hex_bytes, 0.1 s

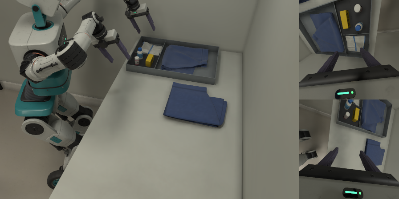R -151 788 1139, 42 89 16, 90 -38 -23, 89. L -17 817 1489, 38 91 15, -91 34 25, 90. Base. Camera 1009, 0 69 73, 100 -1 0

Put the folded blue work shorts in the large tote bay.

8008008008008008004E48008008008008008004BE6C1800800
